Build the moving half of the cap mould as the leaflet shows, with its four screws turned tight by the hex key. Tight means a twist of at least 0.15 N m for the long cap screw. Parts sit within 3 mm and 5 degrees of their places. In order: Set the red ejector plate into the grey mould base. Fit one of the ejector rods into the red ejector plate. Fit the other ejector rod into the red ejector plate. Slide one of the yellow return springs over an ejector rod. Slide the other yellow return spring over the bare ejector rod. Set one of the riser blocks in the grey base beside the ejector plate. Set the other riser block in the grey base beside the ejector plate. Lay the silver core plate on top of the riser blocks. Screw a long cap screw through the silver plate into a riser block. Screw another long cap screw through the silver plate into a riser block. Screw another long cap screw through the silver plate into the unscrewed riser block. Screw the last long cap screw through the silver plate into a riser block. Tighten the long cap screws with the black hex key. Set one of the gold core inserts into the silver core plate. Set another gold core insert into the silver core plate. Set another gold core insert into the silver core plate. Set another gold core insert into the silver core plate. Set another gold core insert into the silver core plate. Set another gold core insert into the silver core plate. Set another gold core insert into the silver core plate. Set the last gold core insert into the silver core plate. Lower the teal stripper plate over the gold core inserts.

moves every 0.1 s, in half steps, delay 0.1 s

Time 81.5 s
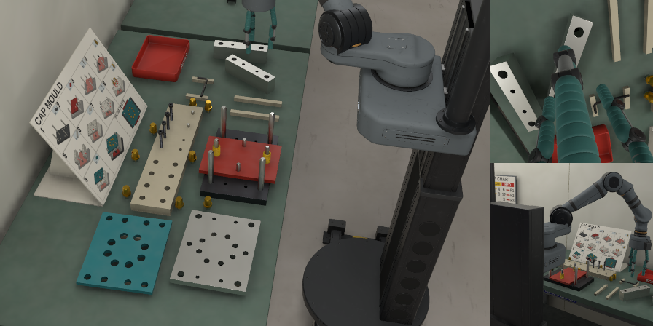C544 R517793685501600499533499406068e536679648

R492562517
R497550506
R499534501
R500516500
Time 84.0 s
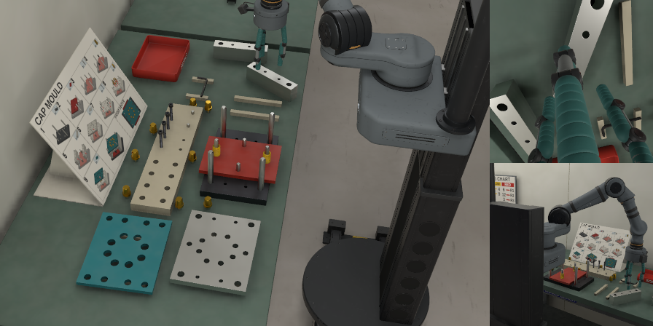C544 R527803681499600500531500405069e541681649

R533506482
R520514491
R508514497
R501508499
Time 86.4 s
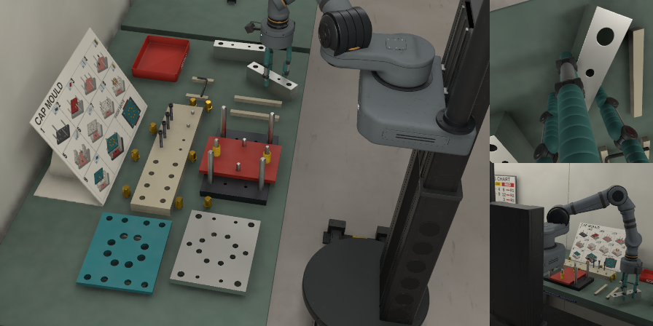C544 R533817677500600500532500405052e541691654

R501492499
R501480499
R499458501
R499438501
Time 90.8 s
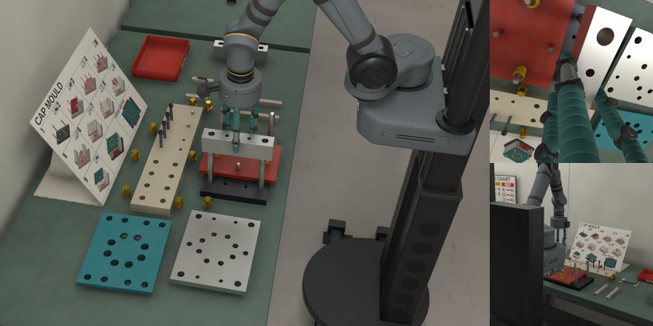C544 R504781563500600501577500436052e537659561

hold
hold
R496500502496500502500
R493506502494502500500
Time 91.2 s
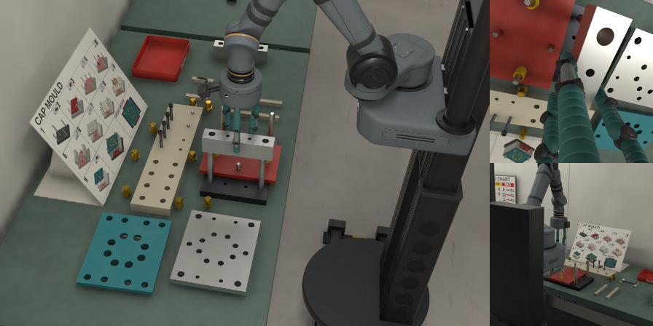C544 R504781563500600500577500436052e536659561

R496512504496502499500
R499512501497500500500
R501512499
R501512499
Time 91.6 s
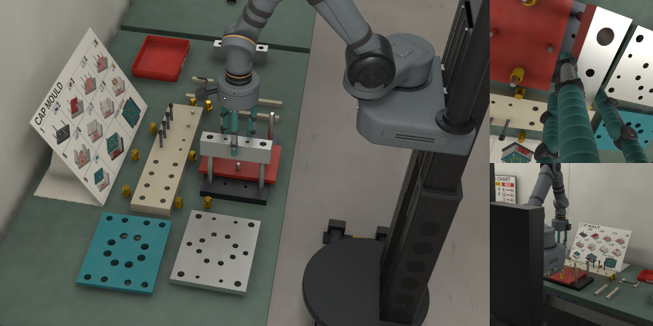C544 R503785563500600498576498436052e533661563

R500520500
R499530499
R499542499
R499548499
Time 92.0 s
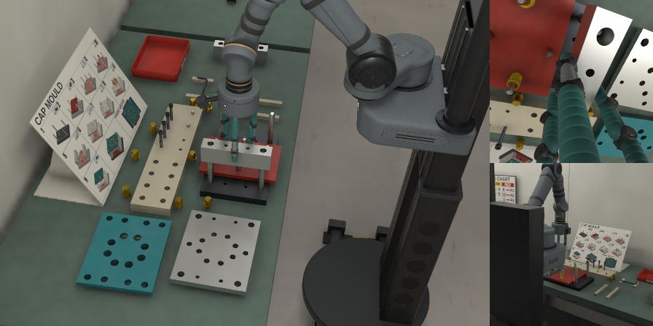C544 R503792563500600498577498436052e528666563

R499554499
R499554499
R499550499
R499546499
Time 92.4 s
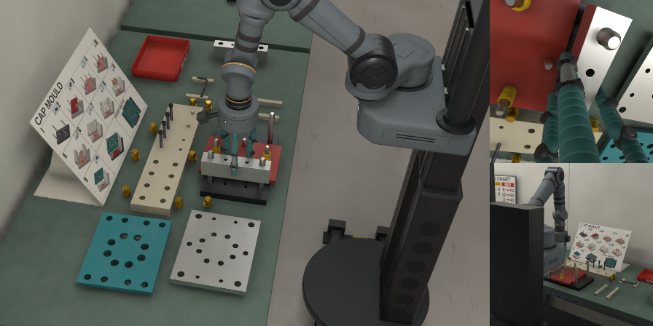C544 R503805563500600498577499436052e520675563

R499536499
R499524499
R499514499
R499512499497500500513
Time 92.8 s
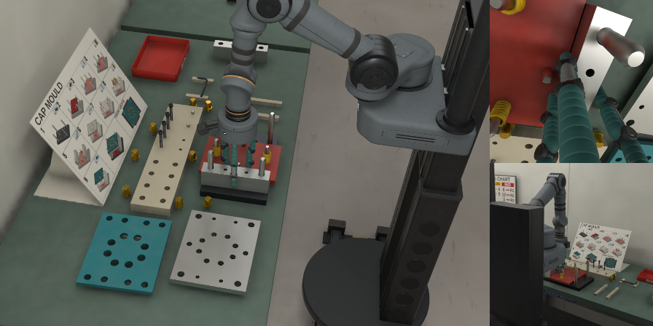C544 R503812563500600498577499436052e516681563

hold
hold
hold
hold
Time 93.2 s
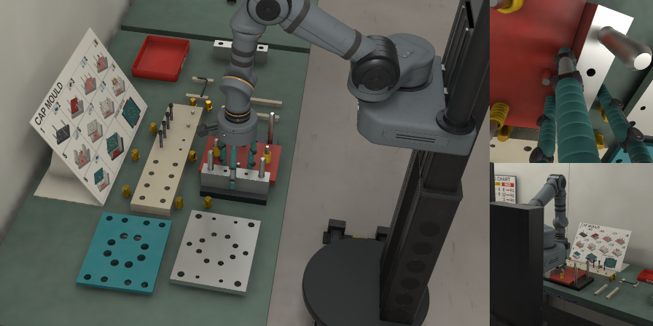C544 R503812563500600497577498436065e517682563

hold
R500486500
R500468500
R500438500
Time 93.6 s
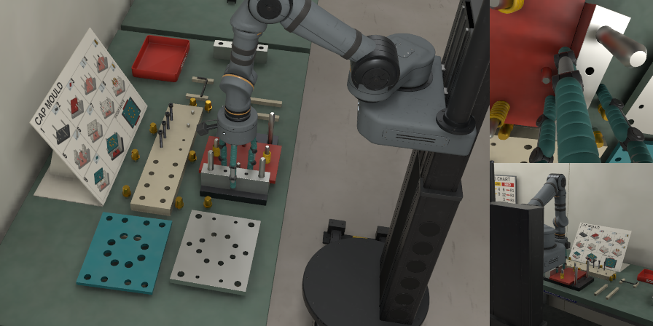C544 R503809563500600497577498436065e518679563

R501414501501502499500
R502400510
R501400525501504499500
R500418555500510500500
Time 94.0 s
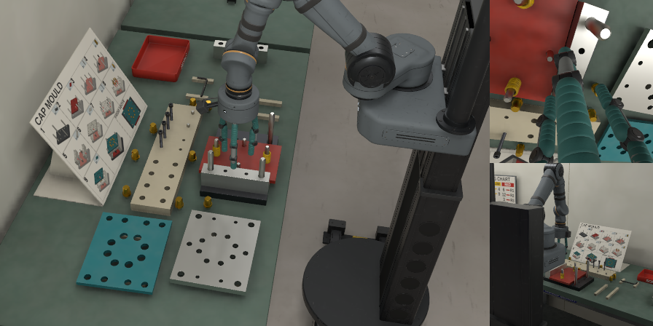C544 R503789565500600498575499434065e530663565

R502444585499516499503
R501474603500520497500
R502498612500522497500
R503508613501522499500
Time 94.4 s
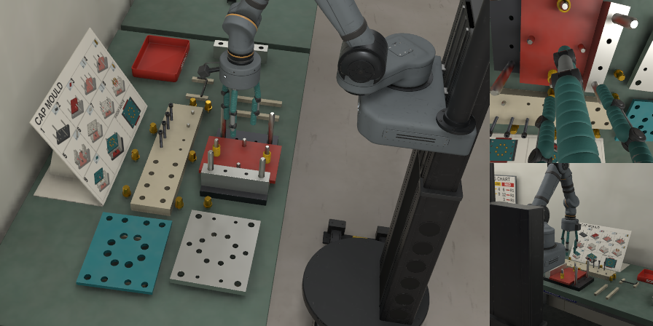C544 R504782585500600497566498425068e533659578

R503510613501522499500
R503510610501522499500
R504510612503522500500
R503510613503520500500
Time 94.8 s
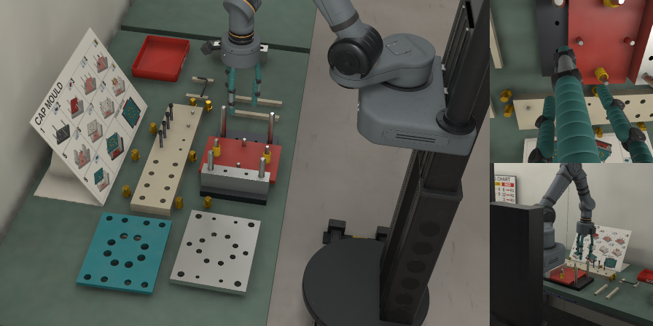C544 R504784609500600498553498415068e531661595

R502510612503520500500
R502510612501522501500e499524571
R503510610500522500500
R503510610503520500500
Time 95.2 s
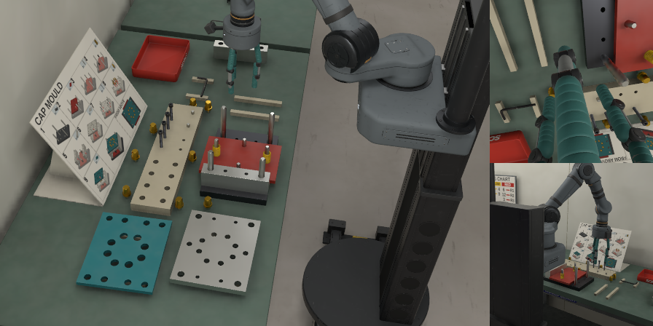C544 R505786634500600498538498408068e531666611

R503512610503520500500
R503512610503522500500
R502510612501522501500
R500510610501522501500
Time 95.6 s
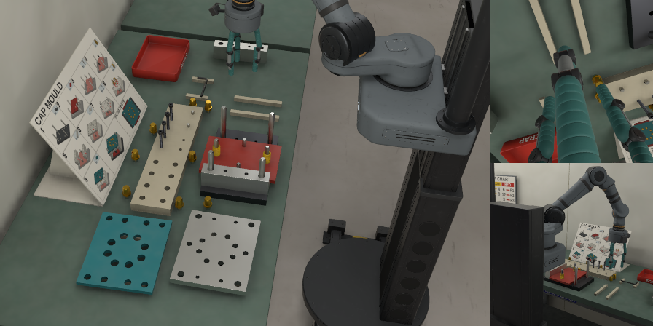C544 R506789658500600499523499403068e531672628

R503510610503520500500
R503510610503520500500
R503510610501522501500
R501510609501522501500
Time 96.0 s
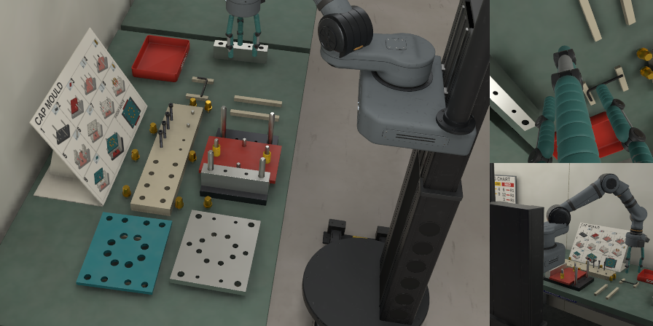C544 R507791681501600499508499400068e531680644

R503510610501522501500
R501512609503520503500
R501516606504520501500
R501534586503516500500
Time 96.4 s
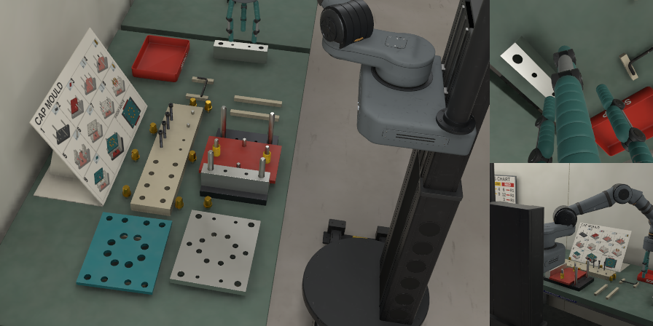C544 R508793705501600499492499400068e533692660

R502552562501512501500
R499550533
R497536511
R496518502
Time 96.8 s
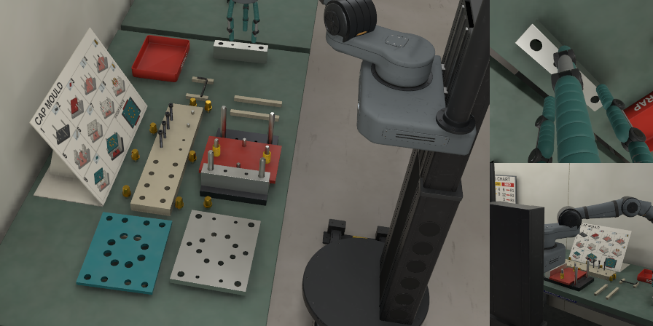C544 R508803714501600499486499401068e534704668

hold
hold
hold
R496510499
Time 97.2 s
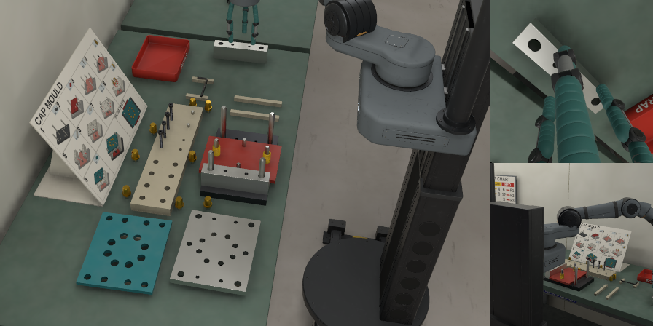C544 R508804714500600500486500401068e534704668

R494520497
R493536499
R494548500
R496550502501502501500
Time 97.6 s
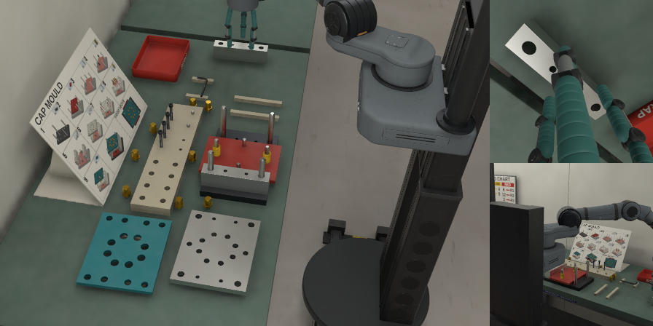C544 R507811713500600500486500401068e533710669

R499544501501500501493
R500528500
R500514503
hold
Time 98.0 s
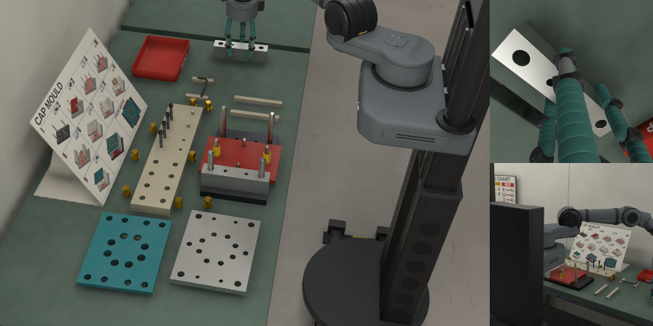C544 R507817714500600500486500401061e533715669

hold
R500500500500500500460
R500500500500500500460
R500500500500500500460
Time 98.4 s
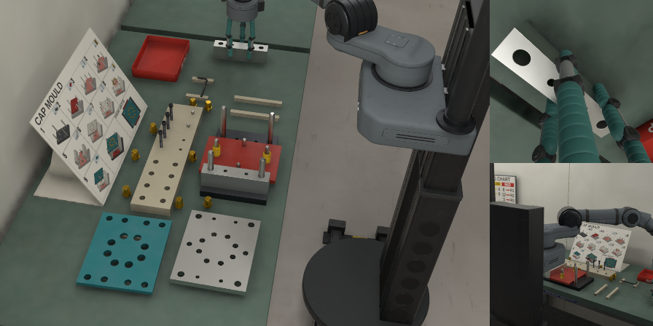C544 R507818714500600500486500401053e533716670

R500500500500500500490
R500500500500500500490
R500500500500500500490
R500498500
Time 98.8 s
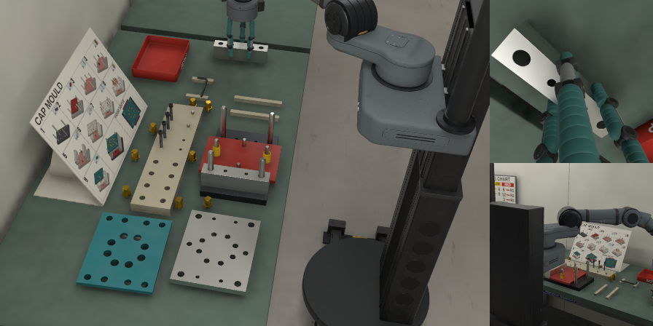C544 R507818714500600500486500401052e533716669

R500490500
R500480500
R499458499
R500438492
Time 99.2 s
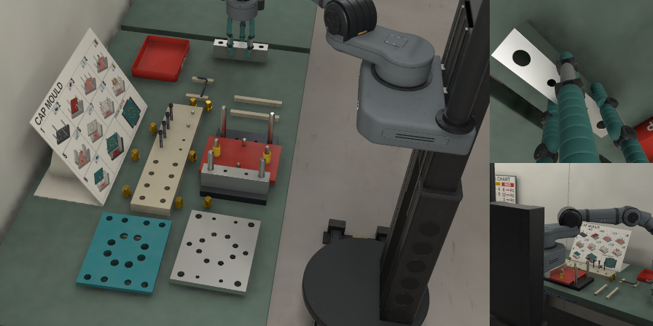C544 R507814714500600500486500401052e533712669

R501420476
R502420458
R503432439
R504450424500502500500
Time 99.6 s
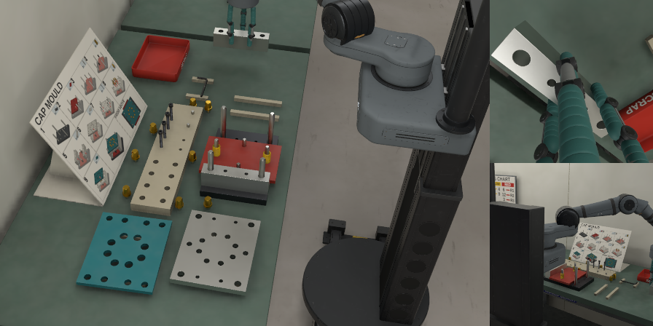C544 R507800706499600501486500401052e533696661

R503462412
R505468405
R506472404498500496500
R506474406
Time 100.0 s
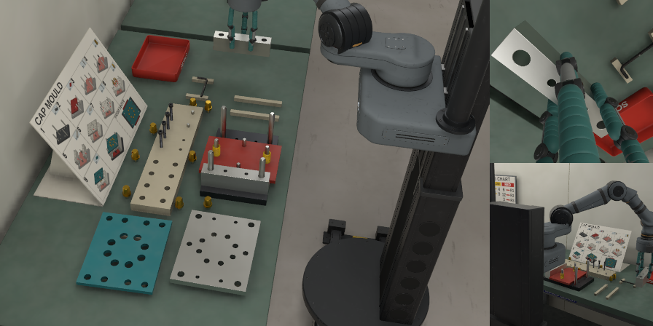C544 R507793686499600501485501401052e532683646

R506474406499502499500
R505472405
R505472405
R505472405
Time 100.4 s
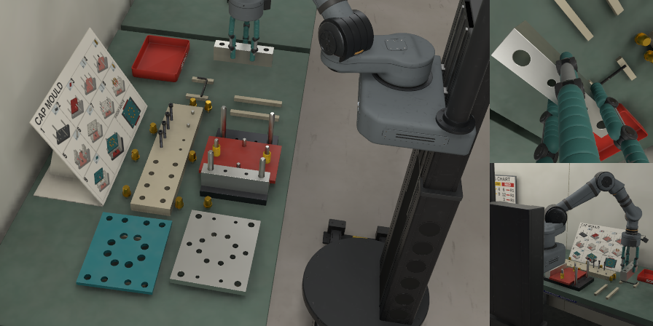C544 R508789666499600501484501401052e533674631

R505474405
R506474406
R505472408499502499500
R505472408
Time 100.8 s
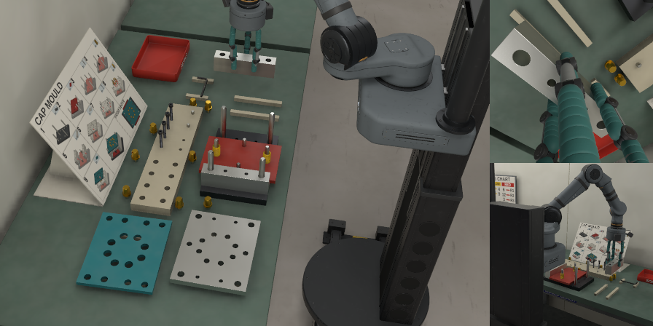C544 R509784646499600501484501401052e534666615

R505474408
R505474405
R505474405
R505474405500502497500
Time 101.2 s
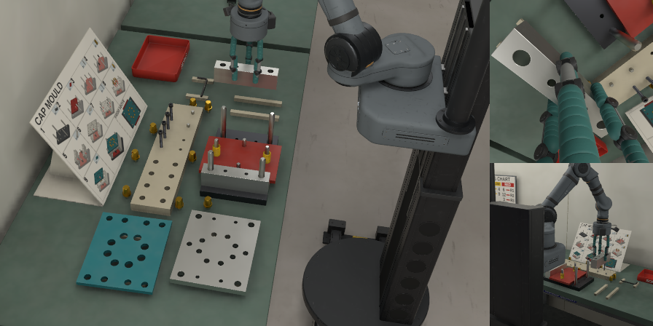C544 R509779625499600501483500401052e538660600

R505474408
R505480411
R505500431
R504520452
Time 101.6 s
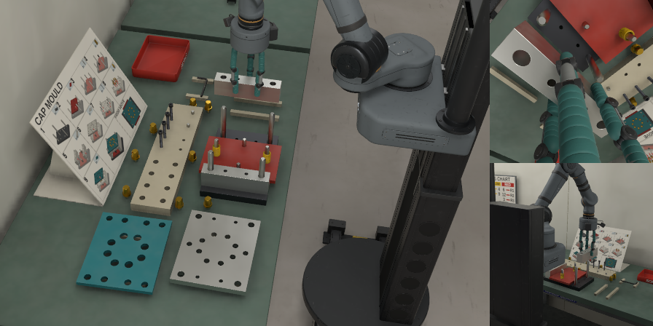C544 R510777607500600501482501402052e540657586

R502526477
R500518494
R500506500
hold
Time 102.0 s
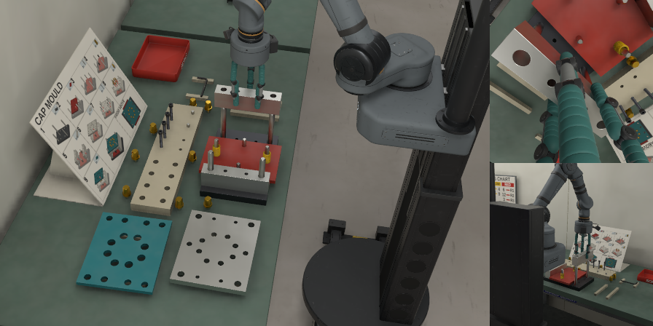C544 R510782604500600500482500402052e538659586

hold
hold
hold
R501504501
R501510501
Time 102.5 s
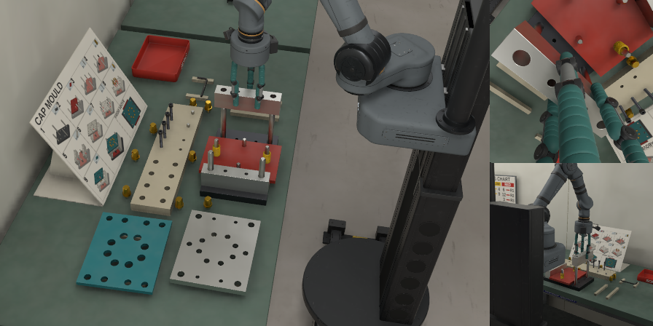C544 R510782604500600500482500402052e537659587

R501514501
R500514500
R500516500
R499520501501500499500
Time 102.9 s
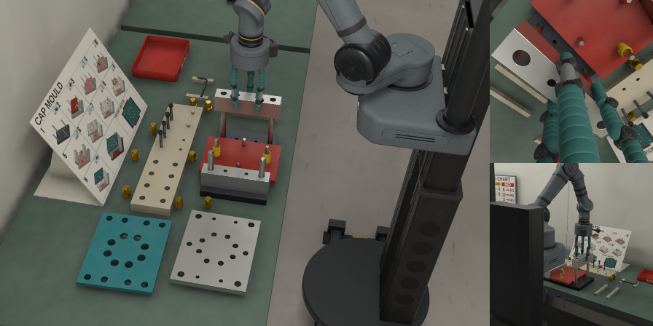C544 R510786604500600500482500402052e535662588

R499534501
R499548501
R499556501
R499556501
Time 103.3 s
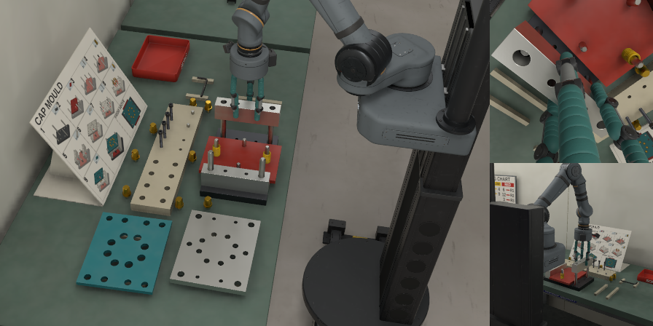C544 R510795604501600500483500402052e529669592

R499558501
R499554501
R499542501
R499528501
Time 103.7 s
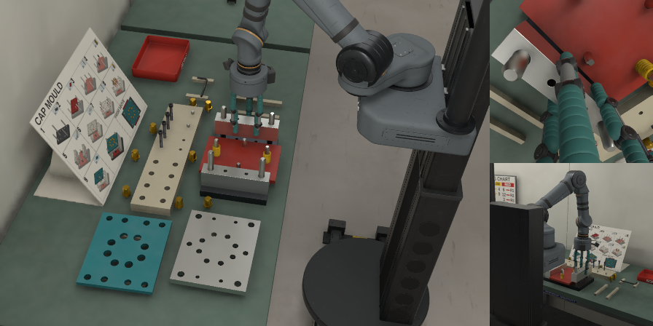C544 R510808604501600500482500402052e522679596

R499518501
R499514501500500500513
R499506501500500500500
hold
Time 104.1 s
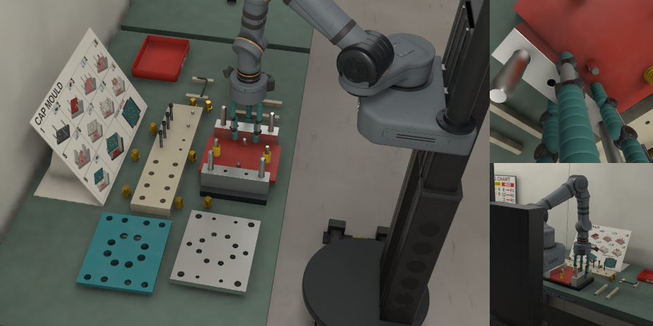C544 R510812604500600500483500402054e521682596

hold
R504500498
hold
hold
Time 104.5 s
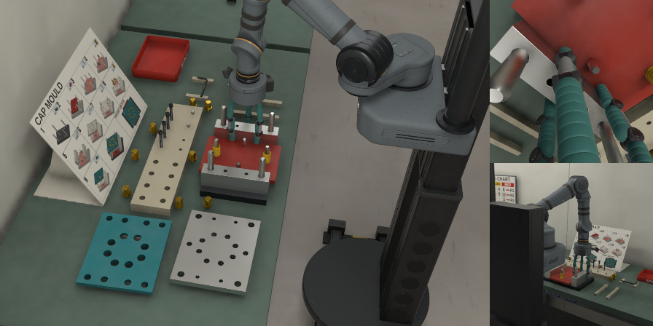C544 R510813604501600500482500402065e521682597

hold
R500486500
R500468500
R500442500
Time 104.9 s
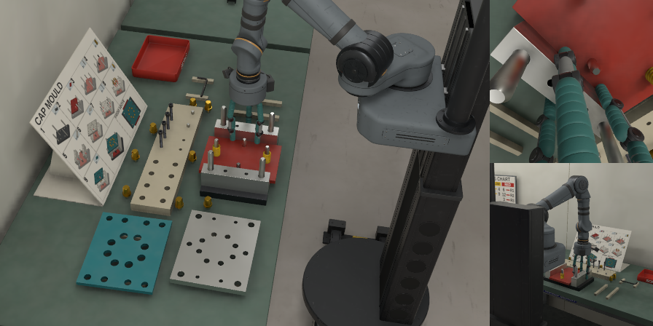C544 R510811604501600500483500402065e522679596

R500420500
R500408500
R500412500
R500434500
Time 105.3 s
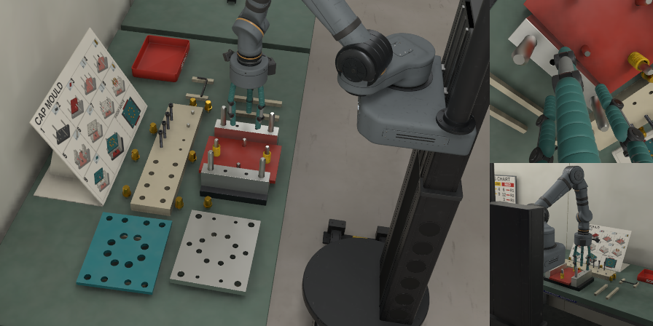C544 R510794604500600500483500402065e532665590

R500458500
R500480500
hold
hold
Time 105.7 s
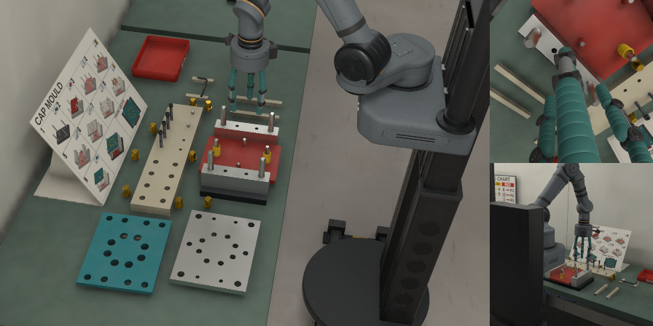C544 R510786604501600500483500402065e535662588

hold
hold
B500501500
B500504500
B500510500
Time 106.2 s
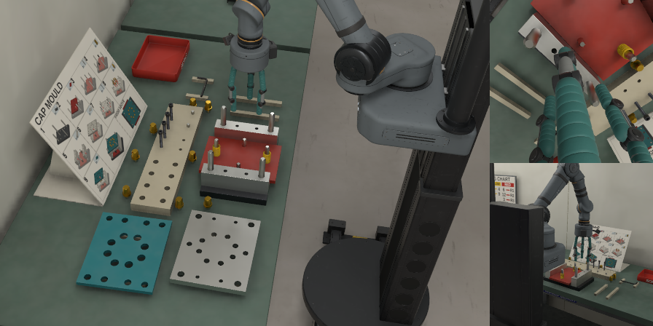C544 R510786604501600500483500402065e535662588

B500518500
B500527500
B500534500
B500540500
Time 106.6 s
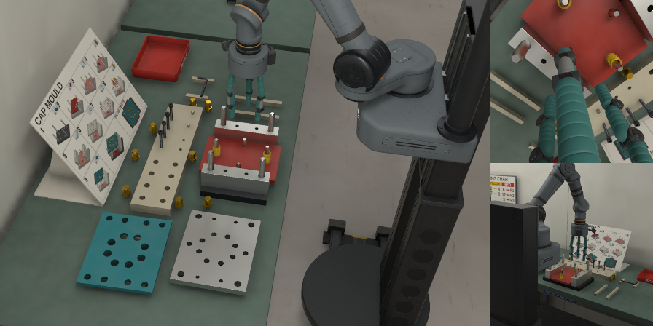C544 R509786593501600500482500402065e533662577

B500546500
B501552500
B501557500
B500562500
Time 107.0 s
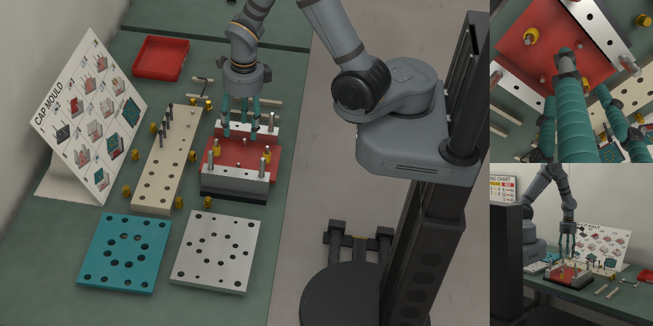C544 R505786572501600500483500402065e529662556

B500565500
B500568500
B501570500
B501571500
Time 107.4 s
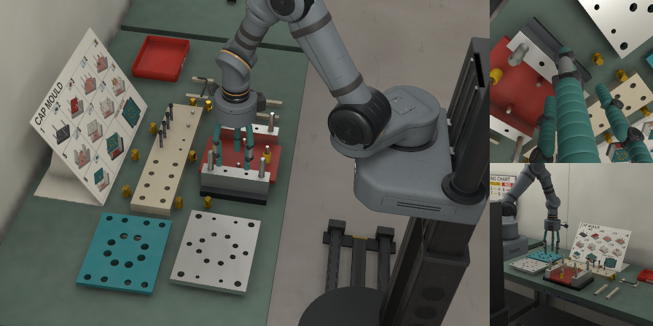C544 R500786543501600500483500402065e524662527

B500572500
B500572500
B501571500
B501569500
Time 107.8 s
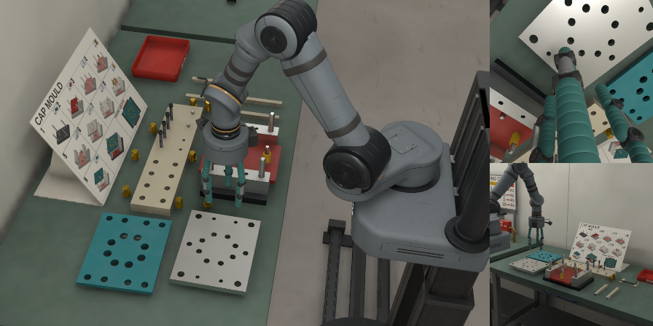C544 R495786512501600500483500402065e519662496

B500566500
B500562500
B501558500
B501554500
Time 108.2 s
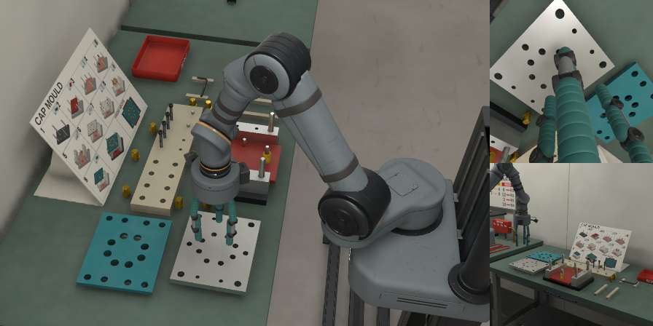C544 R491786485501600500483500402065e515662469

B500548499
B500542499
B500535500
B500528501
